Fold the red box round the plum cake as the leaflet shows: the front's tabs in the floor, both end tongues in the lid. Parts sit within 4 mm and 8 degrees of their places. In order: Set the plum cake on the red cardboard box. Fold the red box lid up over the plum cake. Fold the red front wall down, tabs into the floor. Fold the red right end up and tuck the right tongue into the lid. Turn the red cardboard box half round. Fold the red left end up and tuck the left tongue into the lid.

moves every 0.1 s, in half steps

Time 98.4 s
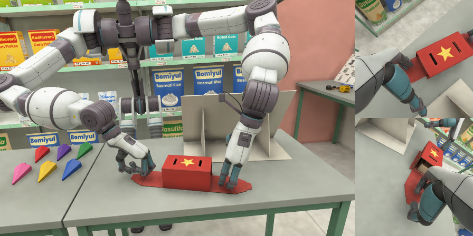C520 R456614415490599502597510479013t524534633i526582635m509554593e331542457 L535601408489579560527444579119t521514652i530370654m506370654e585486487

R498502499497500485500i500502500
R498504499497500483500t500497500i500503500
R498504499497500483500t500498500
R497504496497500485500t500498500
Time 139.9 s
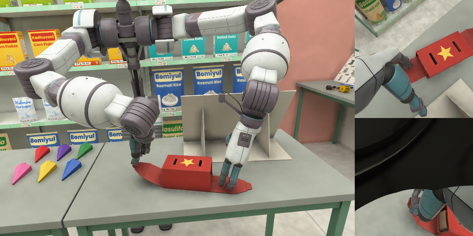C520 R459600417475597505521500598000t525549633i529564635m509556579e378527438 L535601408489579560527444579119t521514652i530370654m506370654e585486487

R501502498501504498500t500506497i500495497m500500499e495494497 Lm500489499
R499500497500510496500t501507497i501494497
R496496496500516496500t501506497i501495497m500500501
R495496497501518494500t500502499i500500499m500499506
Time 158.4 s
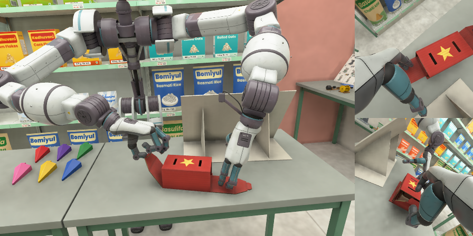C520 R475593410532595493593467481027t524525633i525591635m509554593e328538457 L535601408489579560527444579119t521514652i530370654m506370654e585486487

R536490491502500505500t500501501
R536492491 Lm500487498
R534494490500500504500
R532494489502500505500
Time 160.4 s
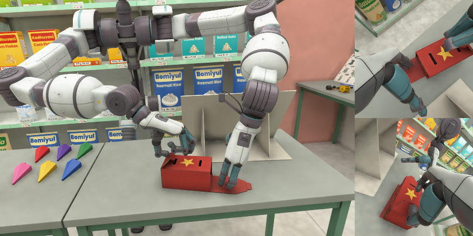C520 R494593407514599497597485479027t524525633i525591635m509554593e352534444 L535601408489579560527444579119t521514652i530370654m506370655e585486487

R505508498
R505508498501502503500 L500514504
hold
R504504497
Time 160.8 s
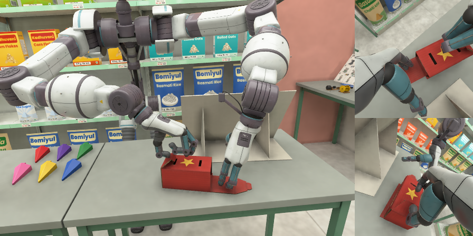C520 R494593407512599497597487479026t524526633i525591635m509554593e354533444 L535601408489579560527444579119t521514652i530370654m506369655e585486487

hold
Rt501500501
hold
Lm500488498
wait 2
R503506499
R504508500
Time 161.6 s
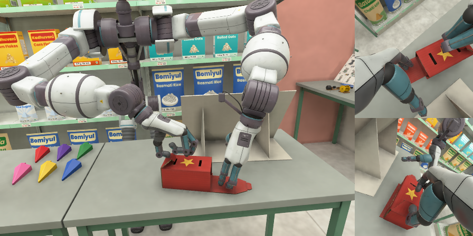C520 R494593407512599497597487479027t524526633i525591635m509554593e354533444 L535601408489579560527444578119t521514652i530370654m506369655e585486487

R506510501502498501500
R507512499t500499500
R505512498501500503500
R505512498
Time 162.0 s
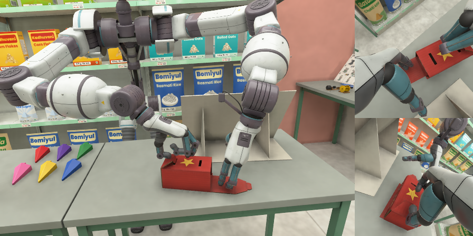C520 R495595407511599498597489479027t524525633i525591635m509554593e355534444 L535601408489579560527444578119t521514652i530370654m506369655e585486487

R504510497
R504512497t501500500
R504512497
R504514497501500503500
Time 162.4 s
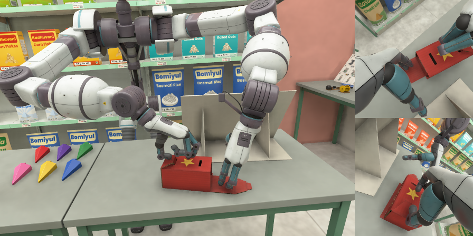C520 R496596407510599498597489479027t524525633i525591635m509554593e356534444 L535601408489579560527444579119t521514652i530370654m506369655e585486487

R504512497
R504512497 Lm501489498
R503512499
R501502498
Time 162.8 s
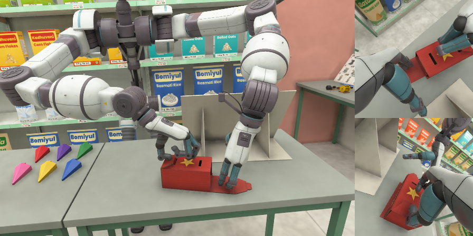C520 R496596406509600498597491479027t524525632i525591635m509554593e357534443 L535601408489579560527444578119t521514652i530370654m506369654e585486487

Rt501500501
Rt501500501
hold
Lm500489498
L500514504
Rt500500501
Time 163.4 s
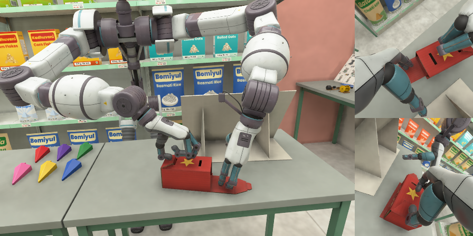C520 R496596406509600498597491479027t525525633i525591635m509554593e357534443 L535601408489579560527444578119t521514652i530370654m506369654e585486487

R502508501
R502510501 L500514504m500489499
R503512499t500500501
hold
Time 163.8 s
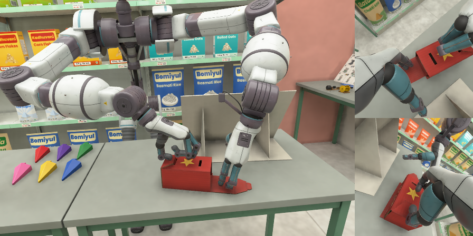C520 R496596406509600498597491479027t524526633i525591635m509554593e357534443 L535601408489579560527444578119t521514652i530370654m506369654e585486487

R504514497t500500501 L500516504m500490499
R504516497
R504518497
R504520497
R504520497
R502504496500500500500 Lm500491500
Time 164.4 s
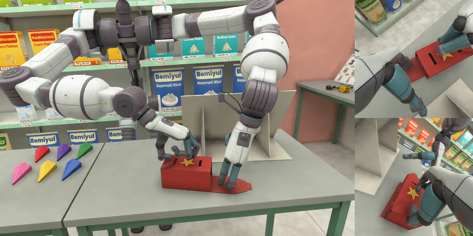C520 R496596406509600498597491479026t524526632i525591635m509554593e357534443 L535601408489579560527444579119t521514652i530370654m505369654e585486487

R504504497t500499502
hold
hold
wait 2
R504508497503500504500
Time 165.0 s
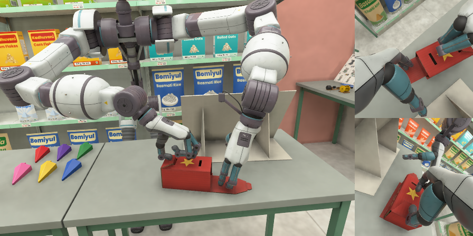C520 R496596406508600498597491479027t524525633i525591635m509554593e357534443 L535601408489579560527445579119t521514652i530370654m506370655e585486487

R504508497504500511500
R505510498503498515500t500499501
R505510498504500518500 Lm500489498
R506510496504500518500
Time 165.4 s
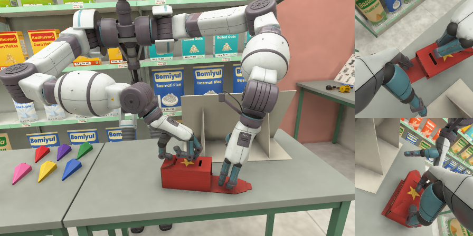C520 R496597406497600500598503479027t524525634i525591635m509554593e363531441 L535601408489579560527445579119t521514652i530370654m506370655e585486487

R506510496503500515500
R504510497504500513500
R501510498503500513500
R501510498502500510500t500500499
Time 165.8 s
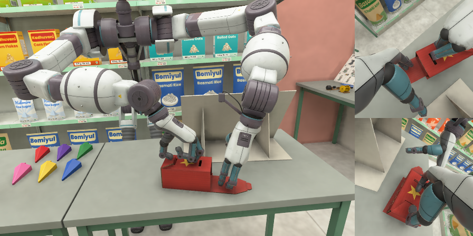C520 R496597406487599502597513479027t524525634i525591635m509554593e369528439 L535601408489579560527444579119t521514652i530370654m506370654e585486487

R501510498501500507500 Lm500489499
R501508498502500505500
R502510496502500505500
R502512496502500505500t501501501
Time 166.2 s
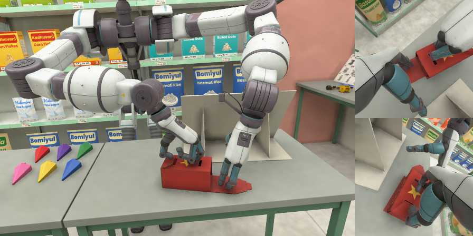C520 R496598406483599503596517479027t524524633i525590634m509554593e371526438 L535601408489579560527444579119t521514652i530370654m506369654e585486487

Rt501501500
R499514497502500505500i499502501
Rt500501500i499502502
Rt500501500
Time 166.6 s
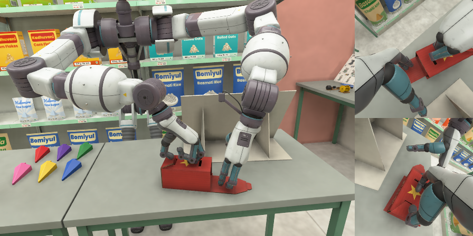C520 R496597406482598504596519479026t524525633i525590634m509554593e373526438 L535601408489579560527445579119t521514652i530370654m506369655e585486487

Ri499503502 Lm500490499
R499516497i499503503
hold
Ri499504503
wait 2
R497516496501502503500i499505502 Lm500491498
R496516496501504503500
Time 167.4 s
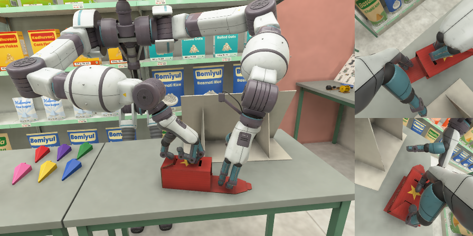C520 R496597406482598504596518479026t524526633i525590635m509554593e372526438 L535601408489579560527445579119t521514652i530370654m506369654e585486487

R496516496501506503500
R496518496501508503500i498505502
R496518494499508502500t500499500
R496518494500508500500 L501516503m500491500
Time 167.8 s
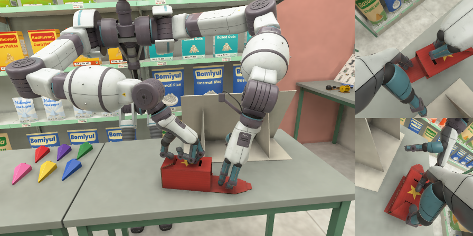C520 R496597406483598504595517475026t524526633i525590635m509554593e371526438 L535601408489579560527444579119t521514652i530370654m506369654e585487487

R496518494502508501500i499506503e497500501
R496518494501506503500t501499501 Lm500492500
hold
R496518494i498506503
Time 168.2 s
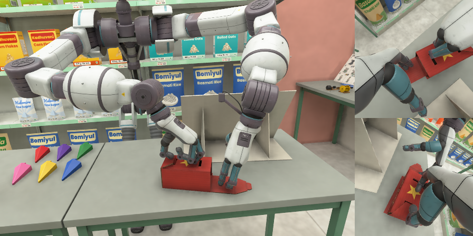C520 R496598406484599504595516472026t524526633i525590635m509554593e371526438 L535601408489579560527445579119t521514652i530370654m506369654e585486487

R496518494501502503500
hold
Rt501499502
hold
hold
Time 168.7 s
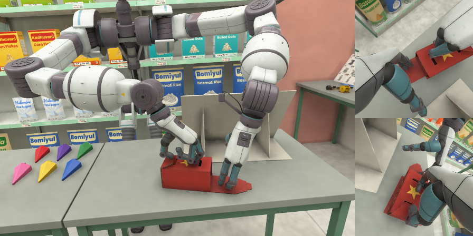C520 R496597406484599504595516472027t524525633i525591635m509554593e371526438 L535601408489579560527445579119t521514652i530370654m506369654e585486487

Ri498506502
hold
R497518496500502500500 L501514503
R497516496499500497500 L499508497e495514493
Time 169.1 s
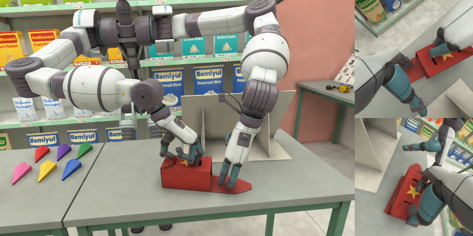C520 R496597406484599504594516472027t525525633i525591635m509554593e370526438 L535601408489579560527444579119t521514652i530370654m506369654e585486487

R497514496499498493500 L499502493
R496512498499496488500 L499498488506502501500e496516494
R496510498497496485500t500498501 L497496485500502500500
R496508498495496484500i499501500 L495500484493502501500m500497500
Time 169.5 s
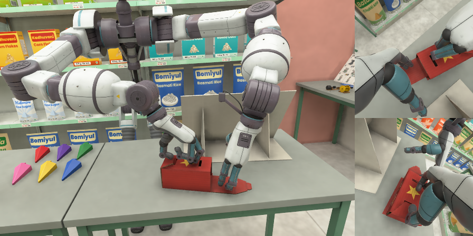C520 R496597406492600502596508474029t525526633i524596637m509554593e366529439 L535600406489579561527444578119t521514652i530370654m506366655e585489486

R498506499496494482500t499501501i500497500 L492498480488500501500
R499508502497494483500t499504500i501493499m500500497 L492504480487500500500m500505500
R497506501498496486500t499507499i501491498m500499496 L491506482487500498500m500507500
R499504502498496486500t499507499i501493498 L490512484489500499500m500506500
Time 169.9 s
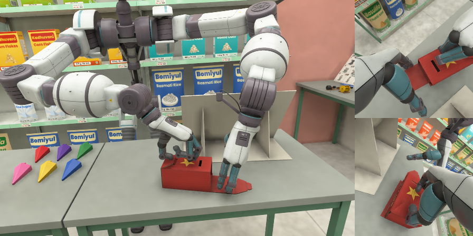C520 R496596406503600499597497477024t525528633i525590636m509554591e360532442 L533600402490584553527451583119t521514652i530370654m506367654e586489487

R500504500499496488500t500504499i501494497m500500496 L489514486488500501500
R499504502499498493500t499494501i499503499m500501503 L494516490491500500500
R499502502498498495500t499492502i499505500 L496512494494500499500
Rt499491502i499505501 L499508497
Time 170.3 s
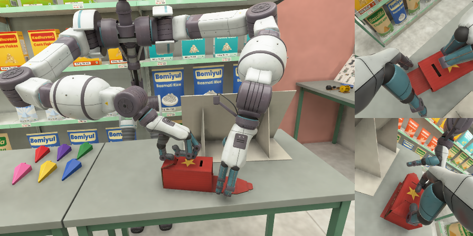C520 R496596406509600498597491479024t524527632i525589634m509554591e357534443 L531603399490587547527457586119t521514652i530370654m506369654e585490487

Rt500494502m500500502
R500506500
hold
hold
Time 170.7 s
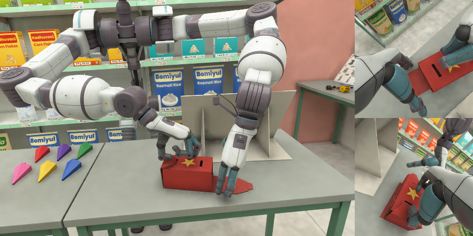C520 R496596406509600498597490480029t524524633i525591635m509554593e357534443 L531603399490588547527457586119t521514652i530370654m506369654e586490487

hold
Rt501499501 L500506500
hold
hold
hold
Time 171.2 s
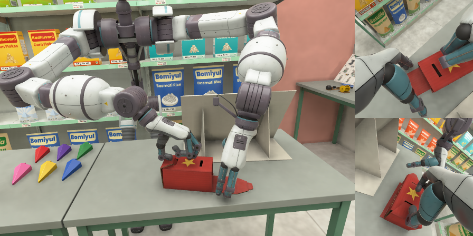C520 R496596406509600498597490480028t524524633i525591635m509554593e357534443 L531604399490588547527457586119t521514652i530370654m506369654e585490487

Rt501499501 L492502503
Rt501500501 L484502505
L478502507497500501500
L474502507
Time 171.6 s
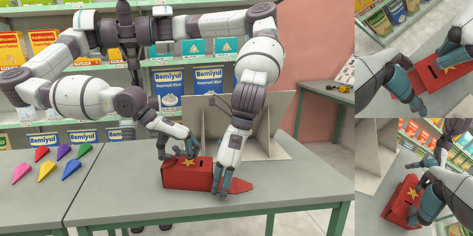C520 R496596406509600498597490480028t524525633i525591635m509554593e357534443 L528604400490588546527458586119t521514652i530370654m506369654e585490487

L471500508497500501500e496490496
Rt500500501 L468498506
L469498504498500499500
L472504506498498499500e500506500
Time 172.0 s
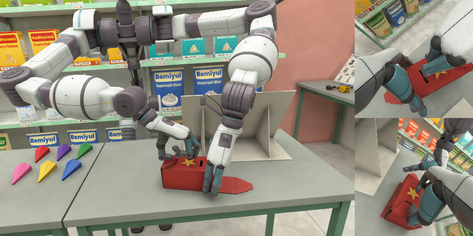C520 R496596406509600498597490480027t524525633i525591635m509554593e357534443 L521603402490589545527459587119t521514652i530370654m506369654e584488486

L476500503497498501500
L482500504497500501500e504514506
L489500504
hold
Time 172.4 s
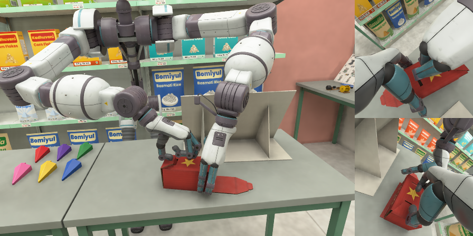C520 R496596406509600498597490480027t524525633i525591635m509554593e357533444 L518603402490589543527461588119t521514652i530370654m506369654e585490487

hold
Lt500499500i500501500m500502500
Rt501499501 L501502498t500495501i500505501m500506500
Lt500492501i500508501m500509500
Lt500490501i500510500m500510500
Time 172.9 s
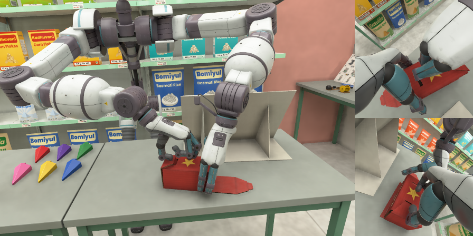C520 R496596406509600498597490480027t524525633i525591635m509554593e357534444 L518603402489589543527461588113t522509653i530376655m506375654e585490487

Lt500490500i500510500m500511500
Lt500490500i500510500m500511500
L500502500t500498501i500501501m500500501
Lt500493502i500503501m500500501
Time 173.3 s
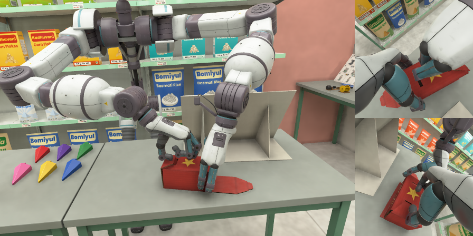C520 R496596406509600498597491480027t524525633i525591635m509554593e357534443 L518603402489590543527461588101t522503653i530382655m506381655e585490487

Lt500488502i500506501m500501500
L500502500m500503500
Lt500488501i500508501m500504500
hold
Lm500504500
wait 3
Rt500498501
hold
hold
Lt500482501i500511501m500506500
Lt500479501i500514501m500507500
Lt500478501i500515501m500508500
Lt500478501
hold
hold
Rt501499501
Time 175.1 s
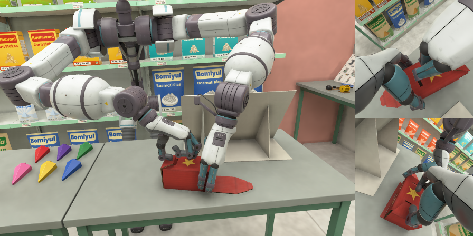C520 R496596406509600498597490480027t524525633i525591635m509554593e358534444 L518603402489590543527461588098t522501654i530383655m506382655e585490487

R500508500
R500510500
R500510500
R501508498
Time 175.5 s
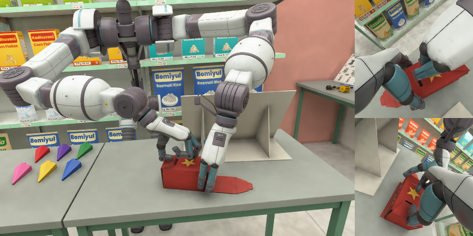C520 R497597406509600498597490480027t524525633i525591635m509554593e358534444 L518603402489590543527461588097t522501654i530383655m506382655e585490487

R501510498
R501510498
R503512499
R503512499
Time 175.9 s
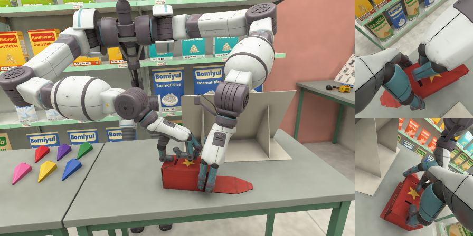C520 R497597406509600498597491480027t525525633i525591635m509554593e358534444 L518603402489590543527461588097t522501654i530383655m506382655e585490487

R502512501
R502514501t500499501
R503514499
R501516498t500499501
hold
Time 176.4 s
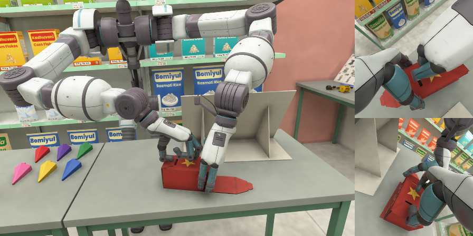C520 R497598406509600498597491480027t525525633i525591635m509554593e359534443 L518603402489590542527461588097t521500654i530383655m506382655e585490487

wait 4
Rt499500502 Lt500489501i500507501m500504500
Lt500501500i500501500m500501500
Li500499500m500499500
hold
Lt500501500i500499500m500499500
Lm500499500
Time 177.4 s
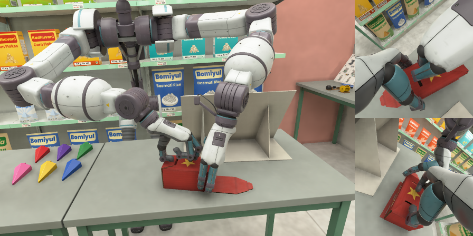C520 R497597406508600498597491479027t524525633i525591635m509554593e359534443 L518603402489590543527461588102t521503653i530381654m506380655e585490487

Lt500504500i500496500m500495500
Lt500508499i500491499m500490500
Lt500509499m500490500
Lt500507499m500494500
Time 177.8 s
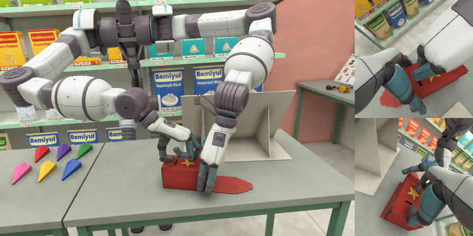C520 R497597406508600498597491479027t524525633i525591635m509554593e359534443 L518603402489589543527461588119t521512652i530372653m506370655e585490487

hold
Li500499500
hold
Rt499499502 Li500499500
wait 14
Rt499500502
hold
hold
hold
hold
hold
hold
hold
hold
hold
hold
hold
hold
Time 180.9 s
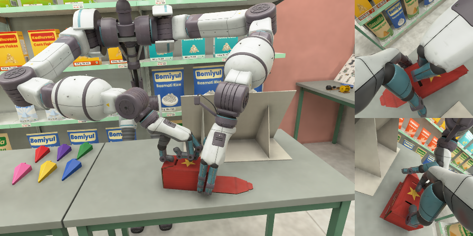C520 R497597406508600498597491479027t524525633i525591635m509554593e359534443 L518603402489589543527461588119t521514652i530370653m506369655e585490487

hold
hold
hold
hold
Rt500500501
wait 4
R501514498
R501510498
R498506499
R497502501
R496496500
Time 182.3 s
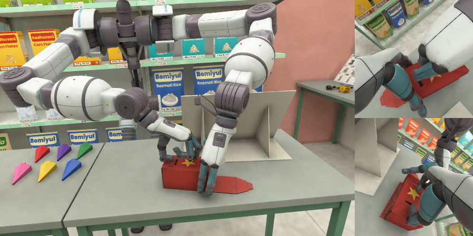C520 R497597406509600498597491480026t524526634i525591635m509554593e358534444 L518604402489589543527461588119t521514652i530370653m506369655e585490487

R494490499t500499501
R493484501t500499500
R493484501t500500499
R495488502
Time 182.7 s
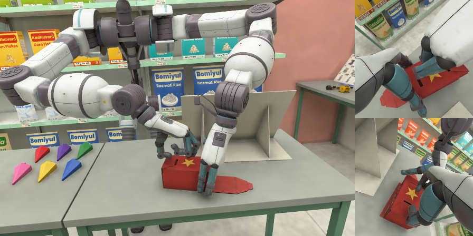C520 R495594406509600498597490480027t524525634i525591635m509554593e357533444 L518603402489589543527461588119t521514652i530370653m506369655e585490487

hold
hold
hold
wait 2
R497500501e498494495 L500500500
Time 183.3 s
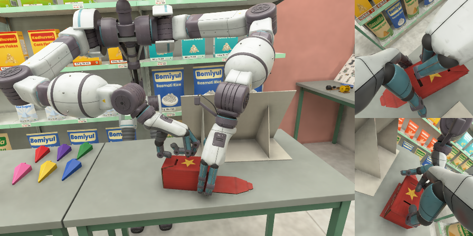C520 R495594406509600498597490480027t524525633i525591635m509554593e356533444 L518603402489589543527461588119t521514652i530370653m506369655e585490487

hold
L500500500
hold
hold
hold
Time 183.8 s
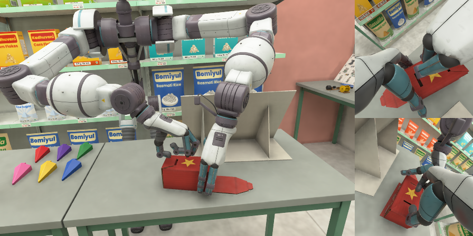C520 R495593406509600498597490480027t524525633i525591635m509554593e356532443 L518603402489589543527461588119t521514652i530370653m506369655e585491487

hold
hold
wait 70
R496494503499494502500 L504494500
R496486504498486504500 L507486499
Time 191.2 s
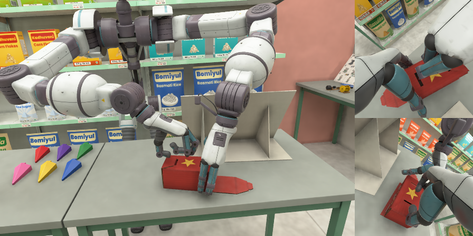C520 R494593406509600498598491483027t524525633i525591635m509554593e356532443 L518603402489589544527460588119t521514652i530370653m506369655e585491487

R494480504498482504500 L510484498
R493480505498480504500 L512486499
R493480505497478505500 L512484499
R493480505497476505500 L512480499
